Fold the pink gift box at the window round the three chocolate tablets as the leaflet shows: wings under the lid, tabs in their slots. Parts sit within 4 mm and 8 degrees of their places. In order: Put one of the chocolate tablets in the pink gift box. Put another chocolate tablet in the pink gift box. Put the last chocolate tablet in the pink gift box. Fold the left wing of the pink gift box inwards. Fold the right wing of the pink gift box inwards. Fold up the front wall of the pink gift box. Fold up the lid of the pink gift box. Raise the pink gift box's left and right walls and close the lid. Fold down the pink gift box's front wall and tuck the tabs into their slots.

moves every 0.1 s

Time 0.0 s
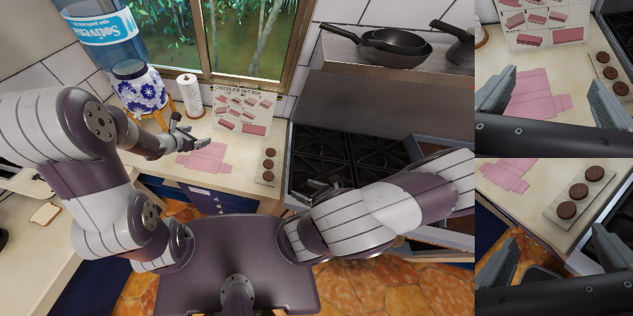C556 R568660317452561563583511554094e583557276 L461626364540556572583510445094e446537286

R499499499 L499499499
B501503499
B504512496
L498500500 B508523491
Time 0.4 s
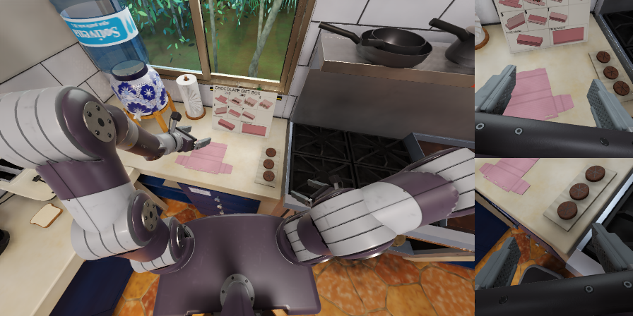C556 R567661317451561563583511554094e582557277 L460626364540557572583511445094e445536286

R495499501 B511534487
B514545484
B518553481
B520558478
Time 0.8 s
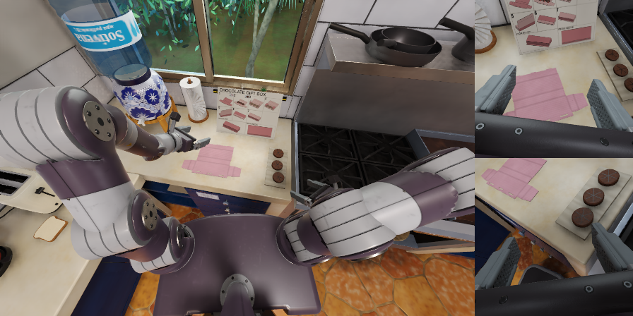C556 R567660317452561563583510554094e585557277 L460626364540556572583510445094e448537285

B520560477
B521562477
B521560478
B519556479
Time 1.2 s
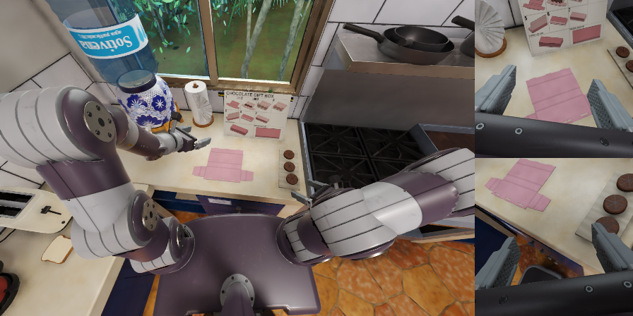C556 R568660317452561563583511554094e586558276 L461626364540557572583510445094e449536284

L500500500 B516549481
B513541485
B510531489
B507520492
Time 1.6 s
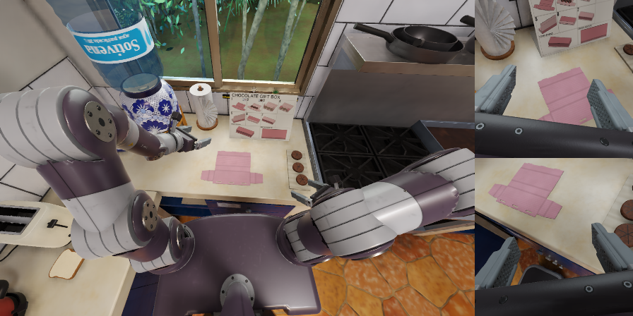C556 R569660317452561563583510554094e586558276 L462627363541556572583510445094e449537285

B503508497
hold
hold
hold
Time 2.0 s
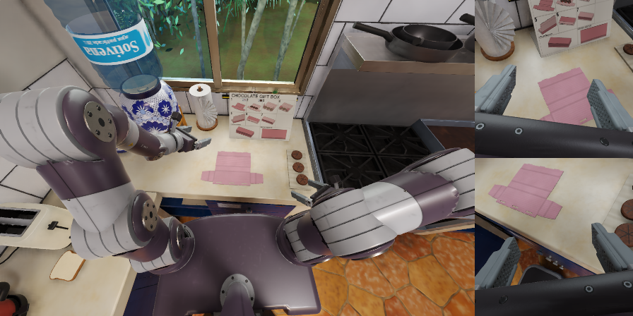C556 R567661317451561563583511554094e582558276 L461626364540557572583510445094e445536286

hold
hold
hold
hold
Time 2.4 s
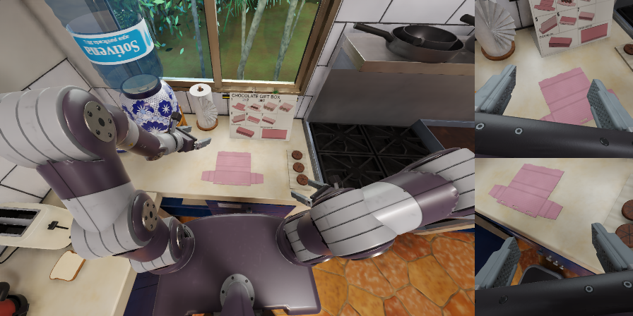C556 R568660317452561563583511554094e584558276 L461627364540557572583510445094e446537286

hold
R509511510499508499500 L495522499499500500487
R517523522499516498500 L488545500498500500473
R519528527498519497500 L484555502497499500500
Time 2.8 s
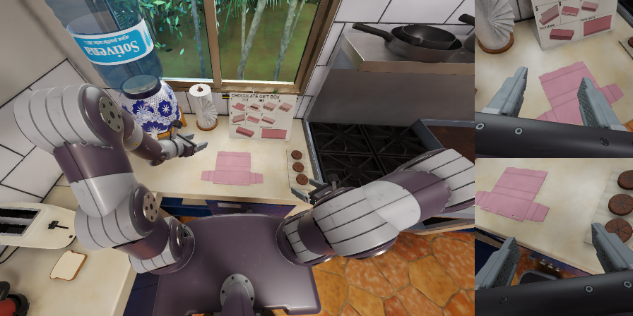C556 R572667324462562568590510541094e584561280 L458638364541558571583509445067e442541295

R519528527498520496497 L485555502496499500487
R520528525498520496500 L485554500497500500500
R521527523498520497500 L486553498497500500487
R521527522498520497500 L486553497497499500500
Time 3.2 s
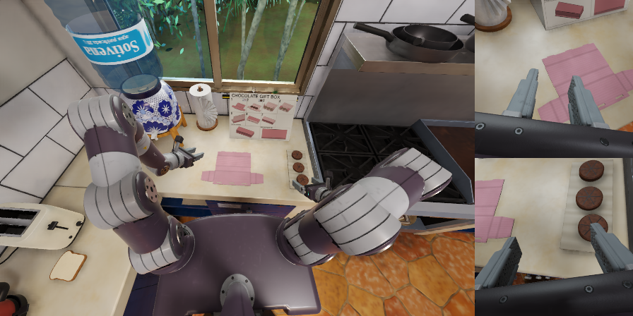C556 R581680334484566573599508514091e585571286 L452662364541561567583505444041e434557311

R521527522498520496500 L486553498497499500486
R521527522498520496500 L486553499497499500500
R521527523498520496497 L486553499497499500487
R520527522498520497500 L486553499497499501500
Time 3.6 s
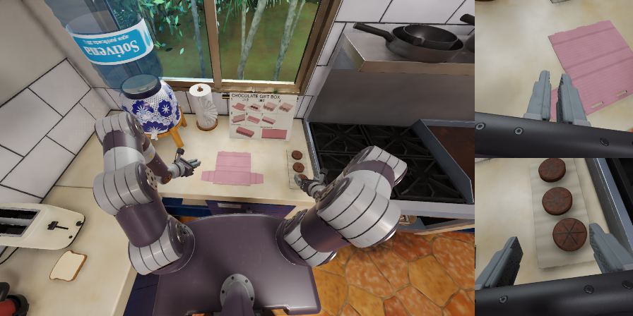C556 R590692344508569572599503486088e581582296 L447685364542564565583502444014e425578322

R518525520498519497500 L486553499497499501486
R512515512498513498500 L487553498497499500500
L488550498497500500500
R500499498500501499500 L492531498
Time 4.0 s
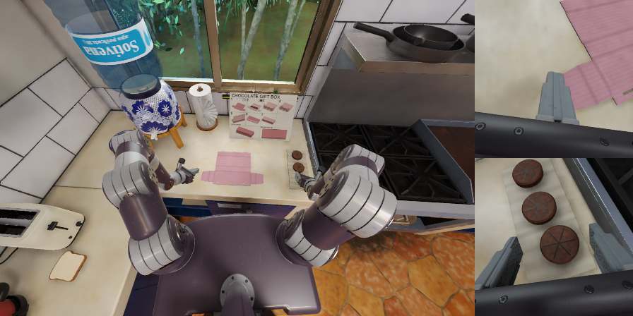C557 R595698349520570569596501471088e578588302 L442707364542566562583500444000e419599325

L496509497499499501500
L499500498
hold
hold
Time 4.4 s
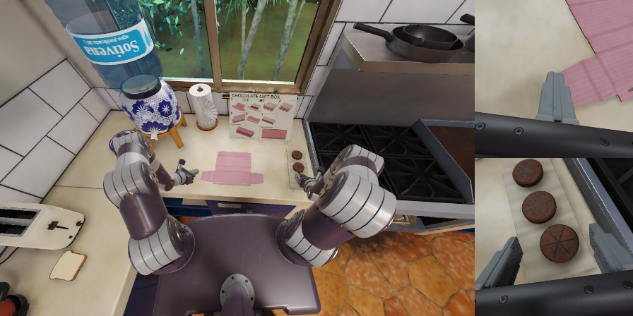C556 R594698349520570569596500471088e577589302 L441708364541567562583500445000e418601326

R500499500
L499499500
R500498499 L499498499
hold
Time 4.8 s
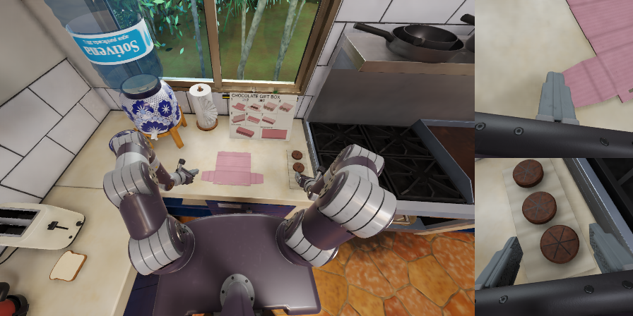C556 R594697349520570569596500471088e577588302 L441707365541567562584500445000e419601326

hold
hold
R502512503
R504524507
R505529508
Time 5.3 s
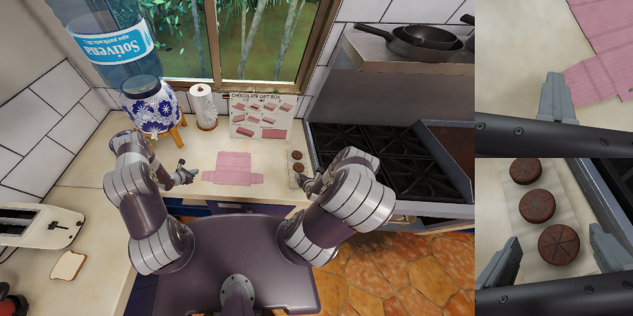C556 R595703351520570569596500471088e579594304 L441707365541567562584500445000e419601326

R505527507
R503518504
R501508502
R500502500
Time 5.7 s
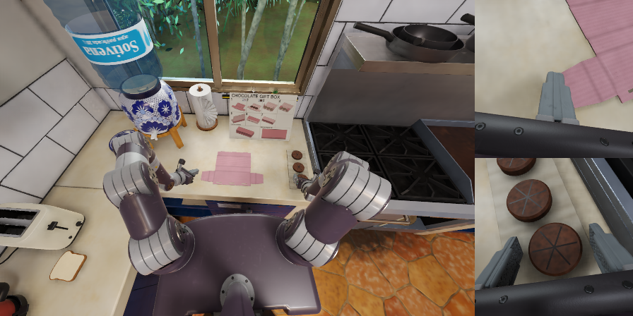C557 R596711353520570569596500471088e580602306 L441707364541567562584500445000e418601326

hold
hold
R500499499500500500467
hold
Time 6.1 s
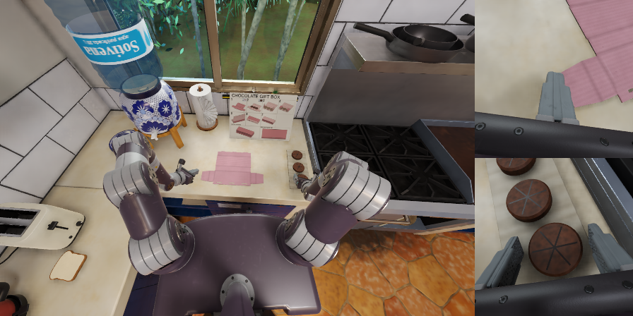C556 R597711353520570569596500471070e580602307 L441707364541567562584500445000e418601326

hold
hold
R499490499
R498473499
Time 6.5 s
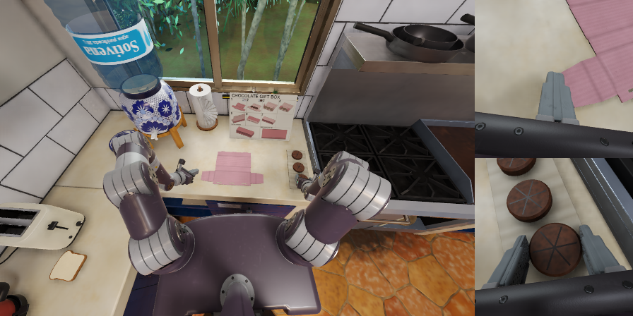C557 R596710353520570569596500471065e579601306 L441707364541567562584500445000e418601326

R485468501501496499500
R464479503501490500500
R450491504500486500500
R443499504500484500500
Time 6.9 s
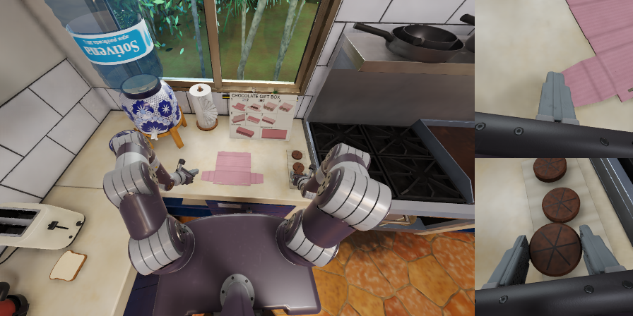C556 R584701354513570571598499482065e572592307 L441707365541567562584500445000e419601326

R441502504501483501500
R441502504501483501500
R441502503500482501500 L500499499
R441502502500482501500
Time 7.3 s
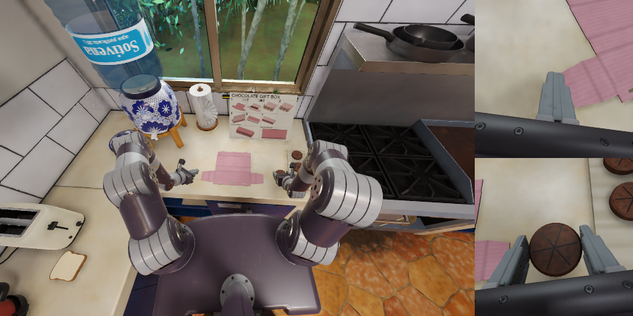C557 R559702356496570572600500507065e561593311 L441707364541567562584500445000e419601326

R440503502500483501500
R441503502501483500500
R440502502500483500500
R441502502500483501500
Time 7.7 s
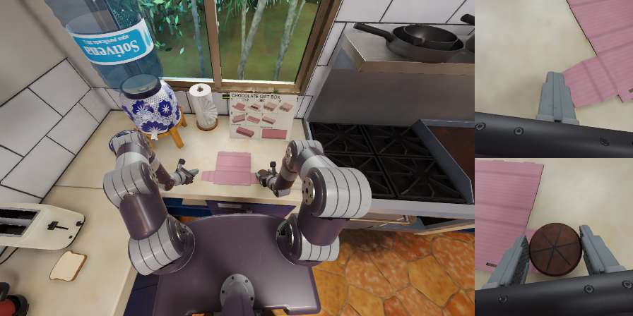C557 R534704358479570569595499530065e546594314 L441707364541567562584500445000e419601326

R441502501500483501500
R441502500500483501500
R441502501500483501500
R442501501500483501500
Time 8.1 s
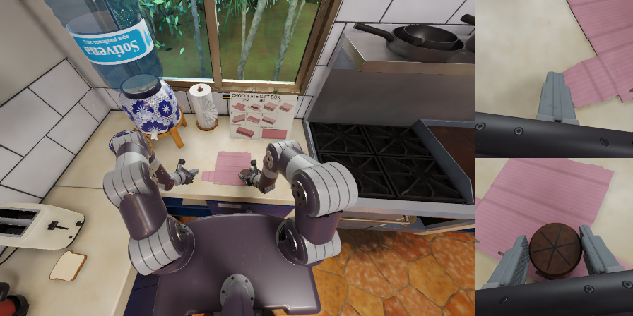C557 R509705359463570562585499552065e533596315 L441707364541567562584500445000e419601326

R443501500500483501500
R442502500500483501500
R443502500500483501500
R443501500500483500500
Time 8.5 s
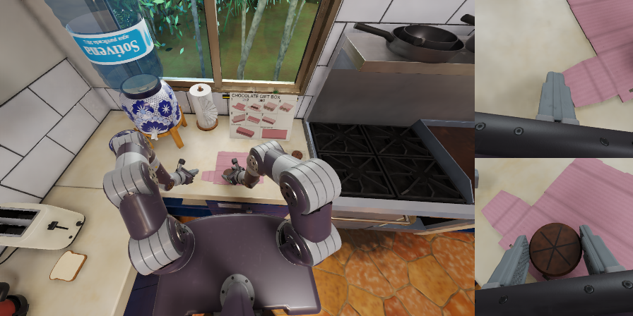C557 R485707360449569551570500571065e522599315 L441707364541567562584500445000e419601326

R456500499500487500500
R479499499500493501500
hold
R502499498
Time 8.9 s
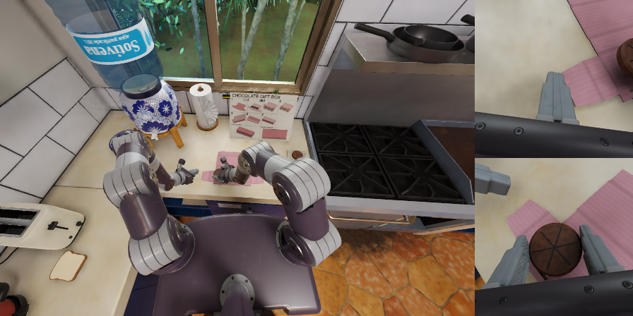C557 R473707360443569544561500579065e518601315 L441708364541567562584500445000e419601326

hold
hold
hold
hold
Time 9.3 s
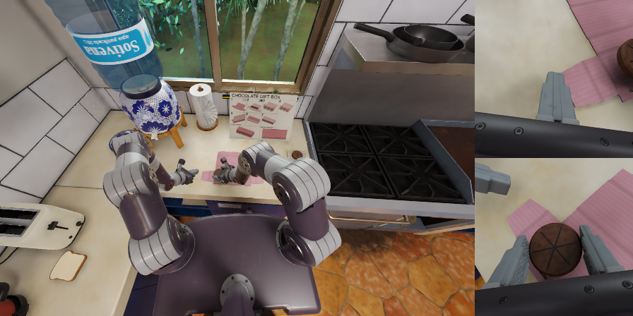C557 R473707360443569544561500579065e517601315 L441707364541567562584500445000e419601326

hold
hold
R504506499
R505513499
R504514499
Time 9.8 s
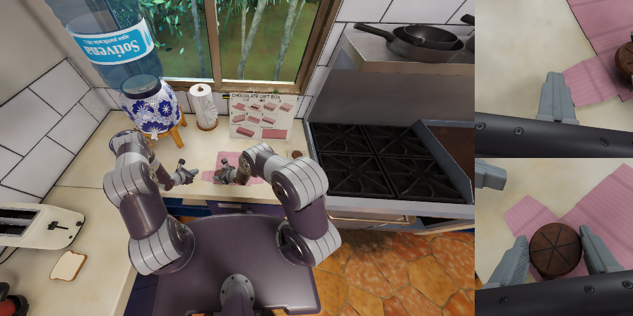C556 R474710360443569544561500579065e517604316 L441707364541567562584500445000e419601326

R502512499500500500514
R501506499500500500513
hold
hold
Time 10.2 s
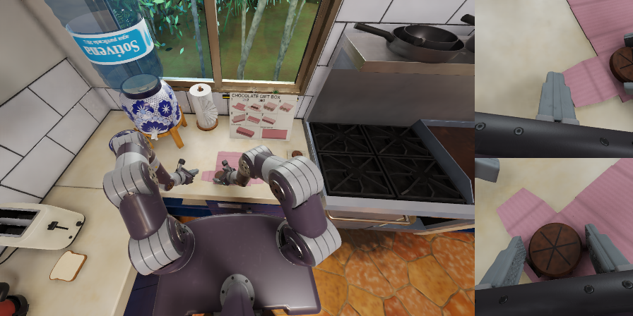C557 R475713360443569544561500579078e517607317 L441707364541567562584500445000e419601326

R501497499
R501485499
R505472500500501500500
R520471501501505500500
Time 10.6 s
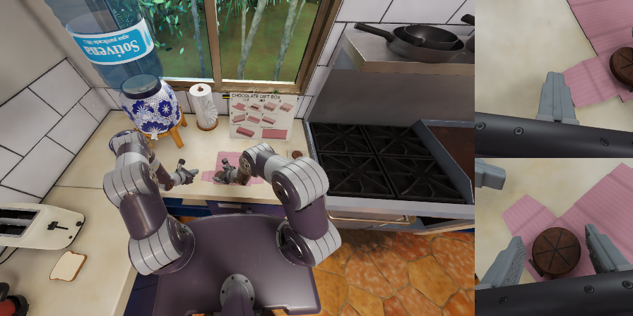C557 R475707360443569544562500579078e518601316 L441708364541567562583500445000e419601326

R538479503501510500500
R550488505500513500500
R557495505500514500503
R558498505501515500500
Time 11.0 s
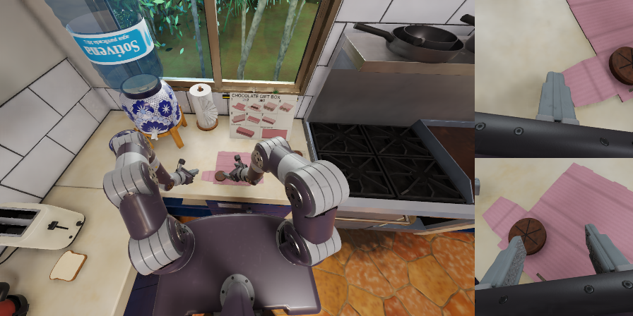C556 R494701362451569554574500567081e528594315 L441707365541567562583500445000e419601326

R558498505501515500500
R558498505500515500500
R559499504500516500500
R560498504501516499500
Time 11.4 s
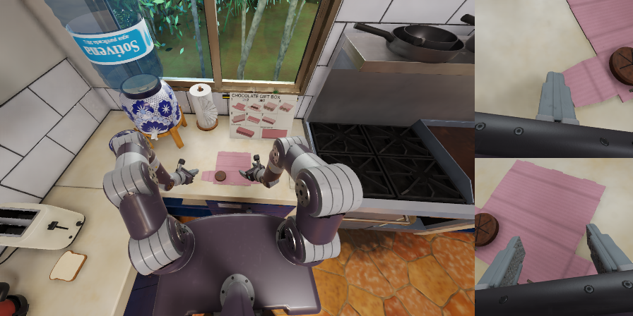C557 R518701364464568563587500550081e541593316 L441707364541567562583500445000e419601326

R560498504501516499503
R559498504500515500500
R559498504500515500504
R560498503501516499500
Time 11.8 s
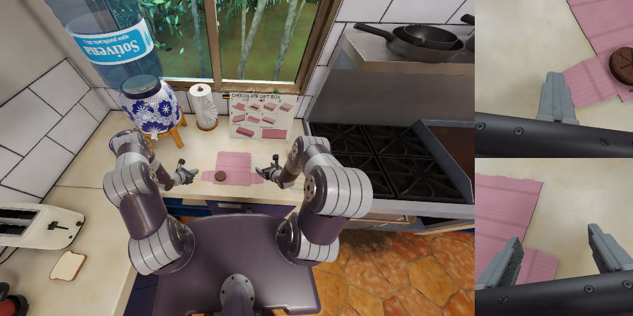C557 R543700366478568570595500530085e554592315 L441707364541567562583500445000e419601326

R559498503501516499500
R559498502500516500500
R559498502500516500500
R559498503500516499500
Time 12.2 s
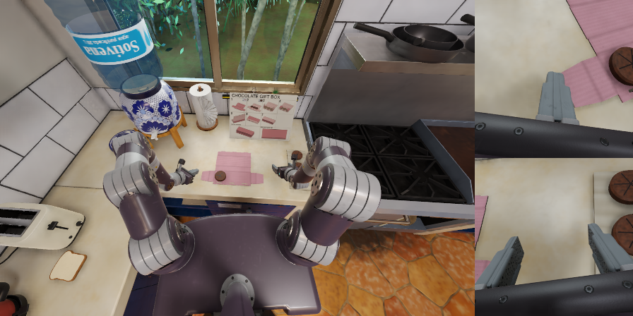C557 R567699367494567574600501508085e566592313 L441707364541567562583500445000e418601326

R559498503500515499503
R559497502501515499500
R555497501501515500500
R535498500500510500500
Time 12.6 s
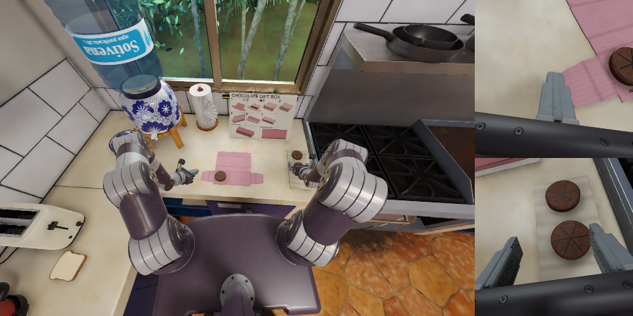C557 R591699369510567574599500487088e576593311 L441707364541567562583500445000e418601326

R513499499
hold
hold
hold
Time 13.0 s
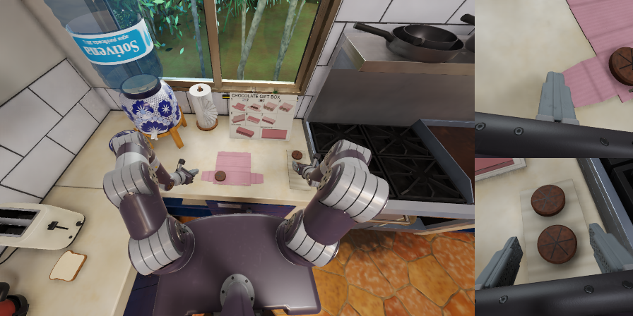C557 R595699369512567573599500483088e577593310 L441707364541567562584500445000e418601326

hold
R501511503
R502522508
R502526510
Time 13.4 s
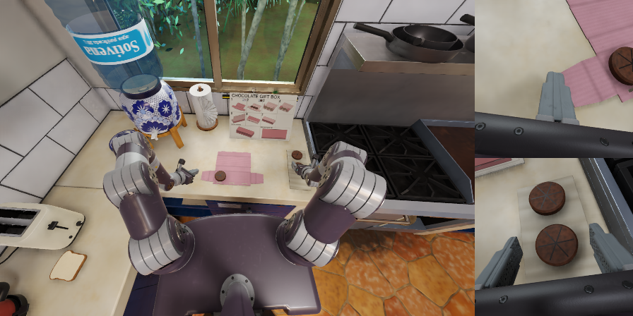C556 R595703371512567573599500484088e578598312 L441707365541567562584500445000e418601326

R501524509
R500516505500501499500
R500508502
R500502500
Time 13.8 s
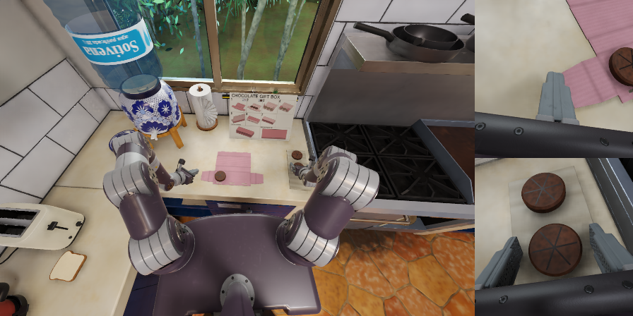C557 R595711374513567573599499483088e577606314 L441707364541567562584500445000e418601325

hold
hold
R500499499500500500467
hold
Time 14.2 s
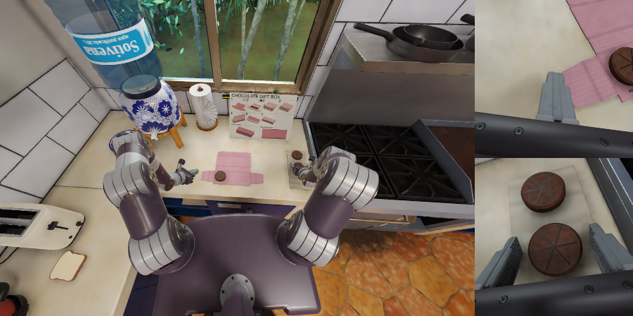C557 R595711374513567573598499483086e577606315 L441707364541567562584500445000e418601326

hold
hold
R500496499
R498481499500499500500
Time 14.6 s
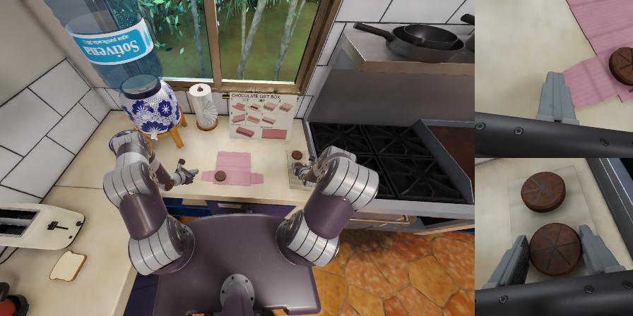C557 R595711374513567573598499483065e577606315 L441707364541567562584500445000e418601326

R492467498501498500500
R473472496501492500500
R453487494500486500500
R442498493500482501500
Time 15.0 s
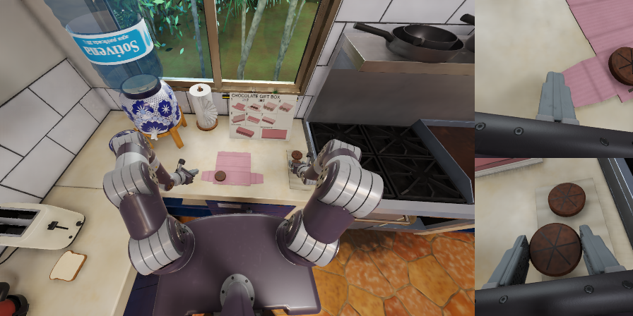C556 R585701373506567574600499493065e573596314 L441707365541567562584500445000e418601326

R438503492500481501500
R438505491500481501500
R439504491501481500500
R439504490500481501500
